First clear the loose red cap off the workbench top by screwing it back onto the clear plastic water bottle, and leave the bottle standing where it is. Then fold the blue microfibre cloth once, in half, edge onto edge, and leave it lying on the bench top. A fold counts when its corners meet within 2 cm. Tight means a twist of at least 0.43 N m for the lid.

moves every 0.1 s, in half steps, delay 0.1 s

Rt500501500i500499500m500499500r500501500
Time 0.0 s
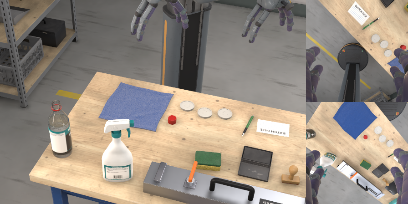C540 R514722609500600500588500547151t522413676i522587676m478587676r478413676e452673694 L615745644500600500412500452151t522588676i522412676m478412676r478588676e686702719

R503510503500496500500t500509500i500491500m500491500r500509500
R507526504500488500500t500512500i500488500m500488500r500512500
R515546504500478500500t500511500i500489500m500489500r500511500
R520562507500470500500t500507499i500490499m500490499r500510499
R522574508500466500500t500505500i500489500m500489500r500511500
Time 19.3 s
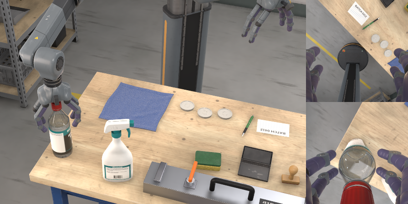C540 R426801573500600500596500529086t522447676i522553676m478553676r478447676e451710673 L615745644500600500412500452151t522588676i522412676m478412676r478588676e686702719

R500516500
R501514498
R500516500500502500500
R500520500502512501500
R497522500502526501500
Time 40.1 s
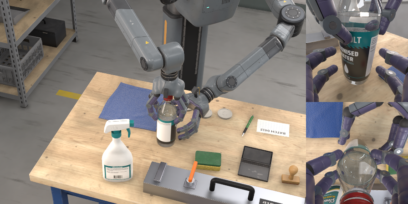C540 R523803590500600500597500478058t523462676i522539676m478539676r478461676e464707672 L526821593428524435433500574089t522555676i522447676m478447676r478553676e651767699

Rt500488500i500512500m500512500r500488500 Lt500496499i500505499m500505499r500495499
Rt500490500i500510500m500510500r500490500 Lt500503500i500493500m500492500r500507500
Lt500496500i500505499m500505499r500494499
Rr500498500 Lt500484498i500523496m500523496r500478496
Lt500474495i500537491m500537491r500464491
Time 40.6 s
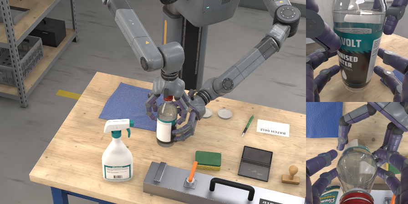C540 R523804590500600500597500478080t523450676i522549676m478550676r478450676e464707672 L524822591428525435433500574077t522549676i522453676m478453676r478548676e647767698

Lt500475494i500538490m500537490r500462490
Li500536490
hold
hold
hold
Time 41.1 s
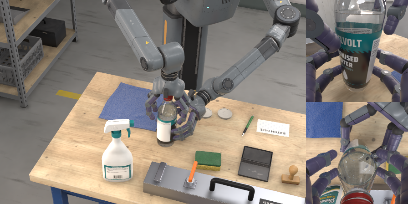C540 R523804590500600500597500478081t523450676i522550676m478550676r478450676e464706672 L524822590429525434432500574062t522541675i522459675m478460675r478541675e647767698

hold
R500508500 L500502500
R498516499
R498522499 L500504497
R497530497
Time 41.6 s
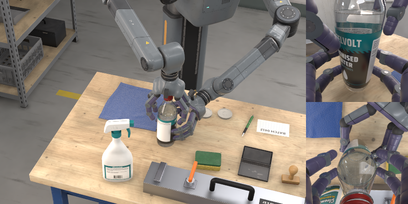C540 R523804589500600500597500478081t523450676i522550676m478550676r478450676e464707672 L524822590429525434432500574062t522541675i522459675m478460675r478541675e647767698

R496536499
R494544498 L500506494
R494550498
R493558499503502503500 L498508493
R491558498505512504500
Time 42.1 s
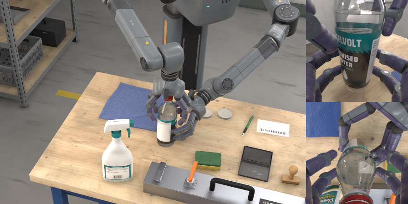C540 R523804589501600498597498478081t523450676i522550676m478550676r478450676e464707672 L524822591429524434432500574062t522541675i522459675m478460675r478541675e646767698

R491558498506522502500e506512487
R491558498506526502500e505512488
R491558498505528504500
R491558498505530504500
R491558498506530502500
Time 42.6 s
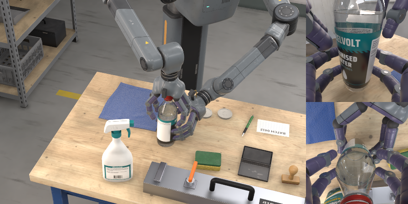C540 R524804589501600498593498462081t523450676i522550676m478550676r478450676e464707672 L524822591428524435433500574062t522540675i522459676m478460675r478541675e645766697

R490558499505532504500
R490558499506530505500 Lt500480496i500536489m500536489r500467492
R492558501507520504500
hold
R491558498505506504500
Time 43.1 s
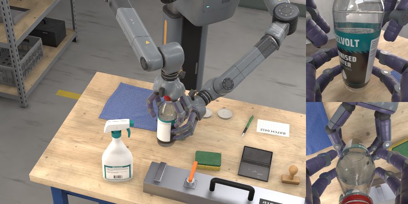C540 R524804589502600498583497444081t523450676i522550676m478550676r478450676e465705672 L524822591427524436434500575062t522540675i522458676m478459676r478540675e645765697

hold
hold
R490550499t500504500i500496500m500496500r500504500 L496506492
R492544501t500505500i500495500m500495500r500505500 L498506493t500485497i500528493m500528493r500475495
R492536501505502504500t500505500i500495500m500495500r500505500 Lt500495499i500510498m500510498r500491499
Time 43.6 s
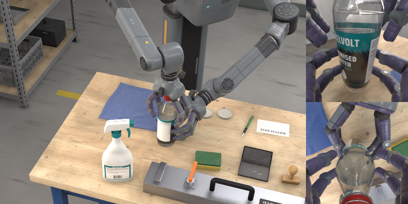C540 R524804589502600497582497443081t523450676i522550676m478550676r478450676e465705672 L524822591427524436434500575062t522540675i522458676m478459676r478540675e645764697

R492528501i500495500m500495500r500505500 L497504495t500501500i500499500m500499500r500501500
R494522500t500511499i500485498m500485498r500515498 L498504496t500502500i500498500m500498500r500502500
R494514500503502503500t500503500i500495500m500495500r500505500 L498502496t500503500i500498500m500498500r500502500
R496506502504500501500t500498501i500503501m500503501r500497501 Lt500503500i500497500m500498500r500503500
R497500500503498500500i500506501m500507501r500495500 L500500497t500512501i500489500m500489500r500512501
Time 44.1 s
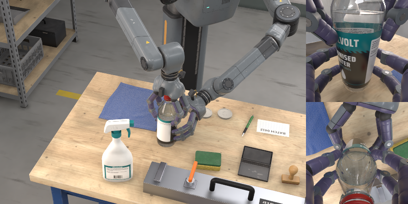C540 R523804589500600499583499444060t523459676i522539675m478538675r478460675e466704672 L524822591428525435433500574070t522544675i522455676m478455676r478544675e647766698

Rr500496500 Lt500518501i500483500m500480500r500520501
R499502502m500502500 L502500501t500514501i500487500m500485500r500515501
Rt500505499i500495500m500496500r500504500 Lt500506500i500494500m500493500r500506500
Rt500507499i500493500m500493500r500507500
Rt500507499i500490499m500490499r500510499 Lm500501500
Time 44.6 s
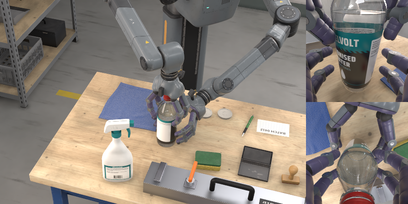C540 R523803590500600500583500445067t523457676i522543676m478543676r478456676e465704673 L524822591428525435432500574103t522561676i522439676m478438676r478562676e647767698

Rt500515497i500479495m500479495r500521495
Rt499523493i500467489m500468490r500532490
Rt499524493i500465489m500467490r500533490
L502500501
L511496509
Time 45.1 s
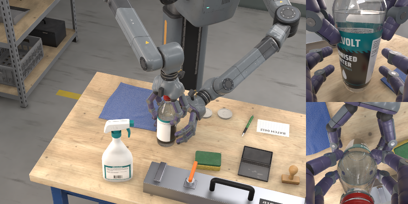C540 R523804590500600500583500444054t522464675i522537675m478536675r478464675e465704673 L524822591429525435432500574103t522561676i522439676m478439676r478561676e647767698

Rt500521494 L522494521
Rm500471491 L535488533
R502498501 L546484542
R500492500 L551482545
R500482500 L551480545500502500500t500505500i500495500m500496500r500505500
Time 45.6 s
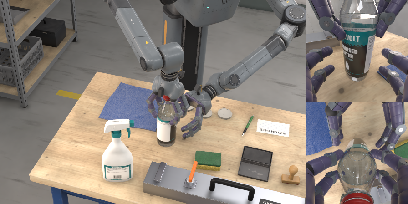C540 R523804590500600500583500444053t523464675i522537675m478535675r478464675e465704673 L531819597429525434432500573103t522561676i522439676m478439676r478561676e658769702

R493468499 L553474545501508498500t500513500i500487500m500487500r500513500
R484460500 L558468543501516498500t500519500i500479500m500479500r500521500
R469466497500498500500 L554466535501520498500t500518501i500480500m500480500r500520500
R451480493500496500500 L548468527503522497500i500486499m500486499r500514499
R442490491500494500500 L544472522504522495500t500506500e487360497
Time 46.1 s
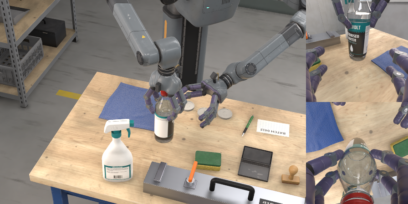C540 R519798589500600500584500445053t523465675i522537675m478535675r478464675e463703675 L546812609424526441439500579143t522581676i522418676m478418676r478582676e673752707

R434494489500492500500 L550468524504524495500t500505499
R422494487502492501500 L562458532504528495500t500503499
R414492487500492503500 L571450537502532494500t500501499
R411494488499492502500 L573448538504534493500t500499500
R408496488499492502500 L573450538504534493500
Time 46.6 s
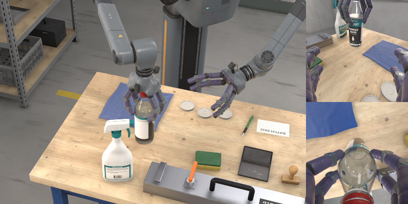C540 R499797585501600500587500451053t523465675i522537675m478535675r478464675e457708680 L560802617413530461459500591151t522588676i522412676m478412676r478588676e672720711

R407496487502492501500 L571450537502534491500
R408496485502492501500 L564456533501532493500
R408494485499492502500 L552464525501526496500
R409494486499492502500 L534478516503516497500
R409494486500492503500 L515490507
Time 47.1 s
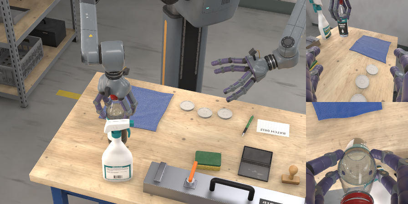C540 R474797581501600500591499458053t523465675i522537675m478535675r478464675e452712684 L577790627408535486485500599151t522588676i522412676m478412676r478588676e671705717

R408496485500492503500
R405496485499492502500 L500500500500502500500
R407496487499492502500
R409492486499492502500
R409494486500492503500
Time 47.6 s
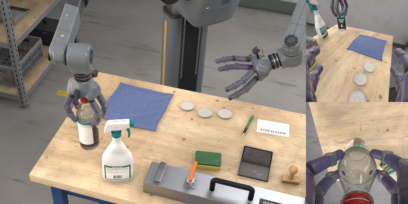C540 R448797577501600500594499466053t523465675i522537675m478535675r478464675e451718682 L579789627407536489488500599151t522588676i522412676m478412676r478588676e670705718

R409498486500490503500
R424504488
R450510491499496502500
R475514495
R494516500
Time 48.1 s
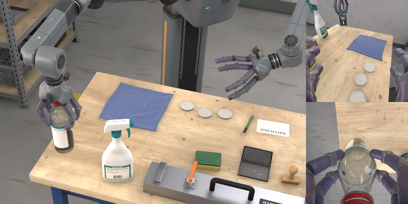C540 R426799573501600501596499472053t523465675i522537675m478535675r478464675e452726676 L579789627407536489488500599151t522588676i522412676m478412676r478588676e670705718

R502514501
R503508500
R502504501
hold
hold
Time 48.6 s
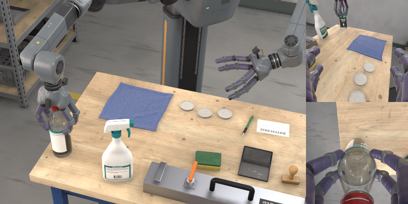C540 R425804573500600500596500473053t523465675i522537675m478535675r478464675e452728675 L579789627407536489488500599151t522588676i522412676m478412676r478588676e670705717

hold
R502496501
hold
hold
hold
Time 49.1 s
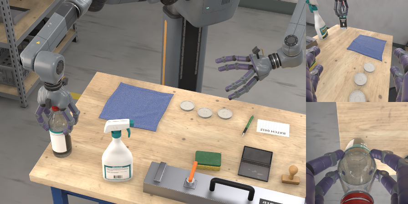C540 R425804573500600500596500473053t523465675i522537675m478535675r478464675e452728675 L579789628407536489488500599151t522588676i522412676m478412676r478588676e670705717

hold
L502498504
hold
hold
hold
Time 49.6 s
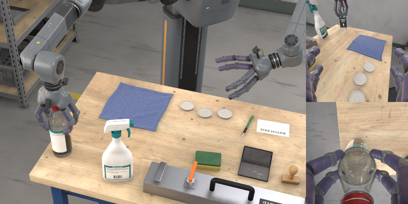C540 R425804573500600500596500473053t523465675i522537675m478535675r478464675e452728675 L579789628407536489488500599151t522588676i522412676m478412676r478588676e671705718

R502500501t499510497i500483496m500485496r500516496
Rt500501500i500499500m500499500r500501500
Rt500499500i500501500m500501500r500499500
Rt500498500i500502500m500502500r500498500
Rt500497500i500503500m500503500r500497500
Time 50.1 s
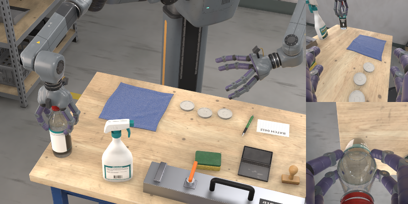C540 R426804573500600500596500472057t523462675i522539676m478537675r478462675e452728675 L579789628407536489488500599151t522588676i522412676m478412676r478588676e671705718

Rt500493500i500507500m500508500r500493500
Rt499486500i500514500m500515500r500486500
Ri500510500m500512500r500489500
Rt499494500m500506500
hold
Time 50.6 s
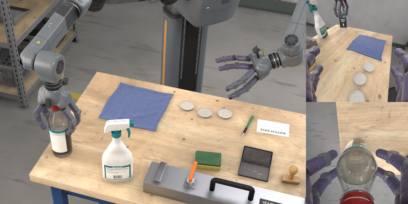C540 R426804573500600500596500473079t523451675i522549676m478549676r478452676e452728675 L579789628407536489488500599151t522588676i522412676m478412676r478588676e671705718

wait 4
R500492500
R500472500
R500448500
R502424501
R502412501500502500500t500509500i500491500m500491500r500509500
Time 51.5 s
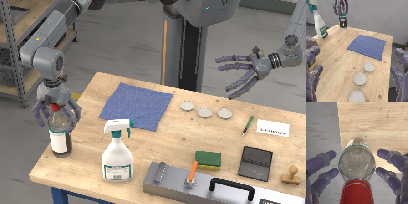C540 R425798573500600500596500473085t522448675i522552676m478552675r478448675e453725675 L579789628407536489488500599151t522588676i522412676m478412676r478588676e671705718

R502408501t500513500i500488500m500488500r500512500
R503412503t500512500i500488500m500488500r500512500
R505412504500502500500t500511500i500488500m500488500r500512500
R514430512t500503500i500495500m500495500r500505500
R525462523t500511498i500484497m500484497r500516497
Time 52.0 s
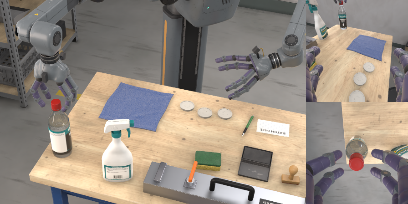C540 R426774573500600499596500471057t522462676i522538676m478538676r478461676e456716675 L579789628407536489488500599151t522588676i522412676m478412676r478588676e671705718

R529486530t500500501i500499500m500499500r500501500e485474540
R530492533t500509498i500487497m500488497r500512497e489464541
R534494534t500498501i500504501m500504501r500496501e494460542
R549500547m500504502r500497502e493458554
R562506563m500506502r500494502
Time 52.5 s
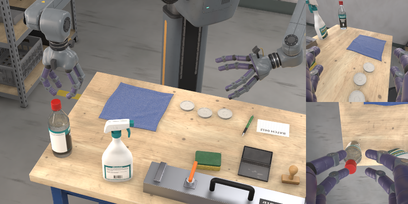C540 R433768580500600499596500471037t522470675i522527674m478527674r478473674e454708686 L579789628407536489489500599151t522588676i522412676m478412676r478588676e671704718

R570510572501502498500i500503501
R573510575
R574510573
R576510572
R576510572 L501500498
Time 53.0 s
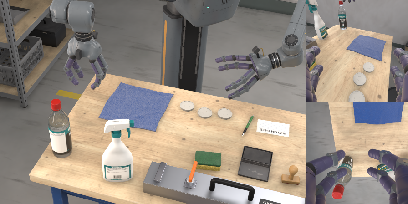C540 R452771599499600499595500470047t522467676i522533676m478533676r478467676e451698706 L579789628407536490489500599151t522588676i522412676m478412676r478588676e671705718

R574510573e495492559
R574516573501502498500e483514554
R573522569e473534548
R566538564e479530537
R562554557e485524527
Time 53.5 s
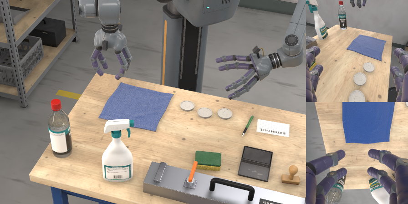C540 R472776619500600499595500469047t522467676i522533676m478533676r478467676e448698723 L579789628407536490489500599151t522588676i522412676m478412676r478588676e670705718

R555570552e489520517
R549578547e494512510
R546580544e498504506
R545578543e498502499
R536566535
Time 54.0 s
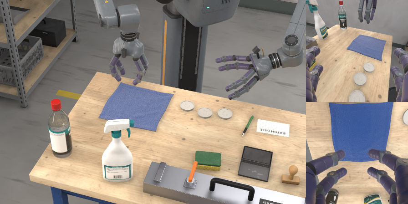C540 R487795633500600500595500469047t522467676i522533676m478533676r478467676e446702728 L579789628407536489489500599151t522588676i522412676m478412676r478588676e670705718

R526548528
R516526516
hold
hold
hold
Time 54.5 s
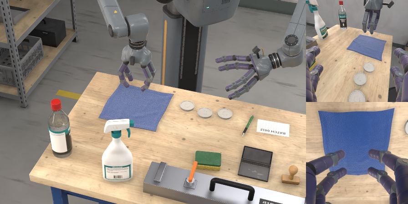C540 R493806639500600500595500469047t522467676i522533676m478533676r478467676e446702727 L579789628407536489488500599151t522588676i522412676m478412676r478588676e671704717

hold
R500532500
R500564503
R500576503
R500574500e493518465
R502568501
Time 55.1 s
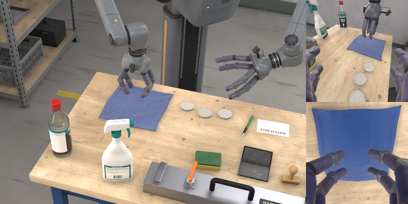C540 R493815640500600500595500469047t522467676i522533676m478533676r478467676e445703722 L579789628407536489488500599151t522588676i522412676m478412676r478588676e671704718

R500558503
R500542503
R502528501
R500522500
R499520502
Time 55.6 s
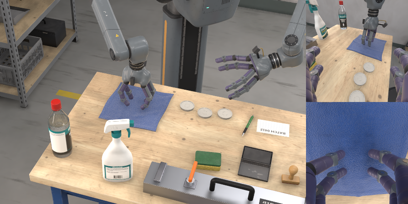C540 R493831640500600500595500469047t522467676i522533676m478533676r478467676e444707714 L579789628407536489488500599151t522588676i522412676m478412676r478588676e671704718

R499512502
hold
hold
R500504500t500504500i500496500m500496500r500504500
Rt500505500i500495500
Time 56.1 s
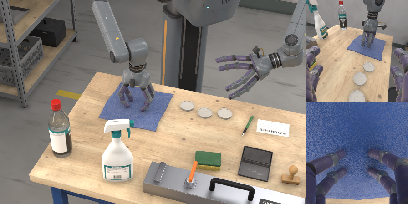C540 R493833640500600500595500469047t522467676i522533676m478533676r478467676e444708713 L579789628407536489488500599151t522588676i522412676m478412676r478588676e671705718

Rm500496500r500504500
Rt500505500i500495500m500496500r500504500
Rt500505500i500495500m500496500r500504500
Rt500505500m500496500r500504500
Rt500505500i500495500m500496500r500504500
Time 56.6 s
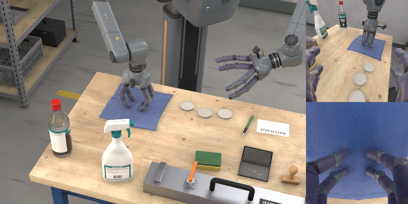C540 R493833640500600500595500469033t522475676i522527676m478527676r478473675e444708713 L579789628407536489488500599151t522588676i522412676m478412676r478588676e671705718

Rt500505500m500496500r500504500
Rt500505500i500496500m500496500r500504500
Rt500505500i500496500m500496500r500504500
Rt500505500i500496500m500496500r500504500
Rt500505500i500496500m500496500r500504500
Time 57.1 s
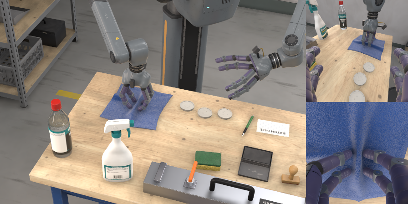C540 R493833640500600500595500469020t522482676i522521676m478522675r478478675e444708713 L579789628407536489488500599151t522588676i522412676m478412676r478588676e671705718

Rt500505500i500496500m500496500
Rt500505500i500496500m500496500r500504500
Rt500505500i500496500m500496500
Rt500505500i500496500m500496500r500504500
Rt500505500i500496500m500496500
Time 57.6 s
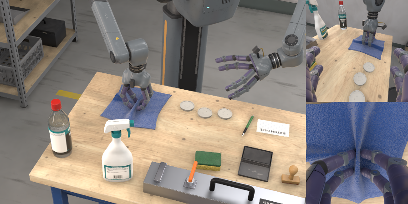C540 R493833640500600500595500469008t522490676i522516675m478516675r478483675e444708713 L579789628407536489488500599151t522588676i522412676m478412676r478588676e671705718

Rt500505500i500496500m500496500r500503500
Rt500505500i500495500m500496501r500503501
Rt500500499m500496501r500504501
Rt500500499i500499499m500495500r500504500
Rm500493499r500506499
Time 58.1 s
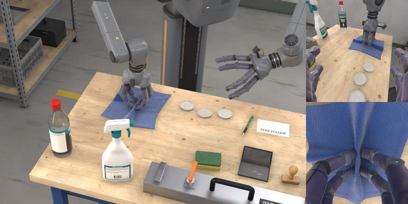C540 R493833640500600500595500469004t522492677i522515677m478513677r478486676e444708713 L579789628407536489488500599151t522588676i522412676m478412676r478588676e671705718

Rm500496499r500504499
Rt500509496i500486495m500486494r500514494
Rt500518491i500474488m500473486r500526487
Rt500524487i500465481m500464479r500535480
Rm500465480
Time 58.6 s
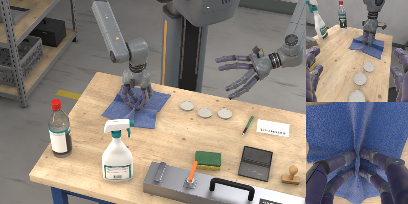C540 R493833640500600499595500469001t522493675i522513675m478510676r478489675e444708713 L579789628407536489488500599151t522588676i522412676m478412676r478588676e671705718

Rm500466480
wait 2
R503496500
R508488499
R514478496
R517470496
R518466494
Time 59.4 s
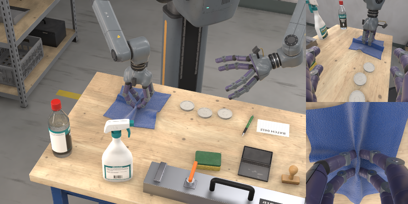C540 R495830639500600500595500469001t522493675i522513675m478510676r478489675e444707713 L579789628407536489488500599151t522588676i522412676m478412676r478588676e671705718

R518466494
R518466494e497504503
R517468496e497506503
R514474496
R510480498
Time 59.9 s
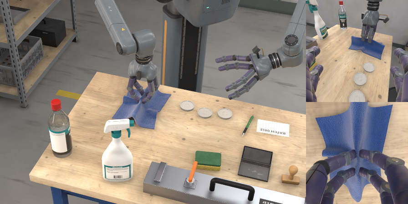C540 R500821638500600500595500469001t522493675i522513675m478510676r478489675e444707714 L579789628407536489488500599151t522588676i522412676m478412676r478588676e671704718

hold
hold
R500500500
hold
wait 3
R492500504
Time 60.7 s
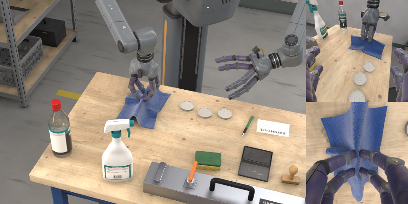C540 R501819637500600500595500469001t522493675i522513675m478510676r478489675e444707714 L579789628407536489488500599151t522588676i522412676m478412676r478588676e671704718

R481498507
R470496511
R463494513
R460496513
R457496514
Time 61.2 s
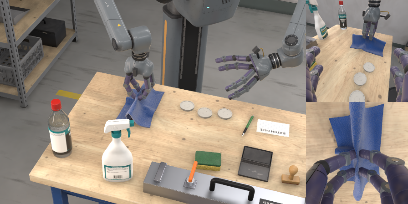C540 R495819639500600500595500469001t522493675i522513675m478510676r478489675e445705720 L579789628407536489489500599151t522588676i522412676m478412676r478588676e671704718

R457496514
R460496513
R467496511502500501500
R478496508
R489498504
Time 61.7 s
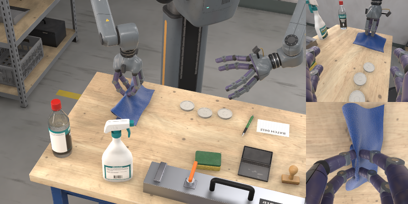C540 R484818643500600500595500469001t522493675i522513675m478510676r478489675e446702729 L579789628407536489489500599151t522588676i522412676m478412676r478588676e671704718

hold
hold
hold
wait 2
R492500504500500497500
R481500507498500496500
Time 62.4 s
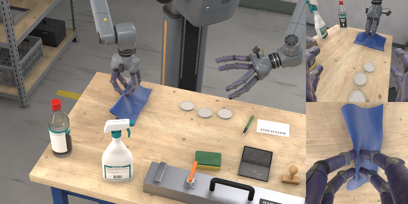C540 R482817643500600500595500469001t522493675i522513675m478510676r478489675e446702729 L579789628407536489488500599151t522588676i522412676m478412676r478588676e671704718

R467502511496500492500
R459502515496500489500e498516546
R456502515496500489500
R459504515496500489500r500532482
R459508515495500488500
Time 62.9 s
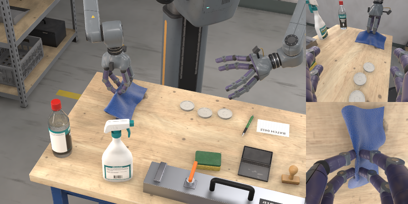C540 R474818646508600498595492469001t522493675i522513675m478510676r478489675e446704739 L579789628407536489489500599151t522588676i522412676m478412676r478588676e671705718

R458512512494500485500
R461516512494500482500
R463516513494500482500i500466482
R470514511494500485500
R481510507496500489500
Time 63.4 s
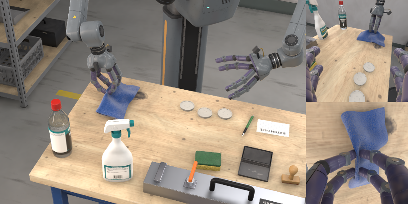C540 R464821649523597493592476470001t522493675i522513675m478510676r478490675e445711750 L579789628407536489488500599151t522588676i522412676m478412676r478588676e671705718

R492506504498500493500
hold
hold
hold
hold
R497500500e496500499 L500502500e501498498
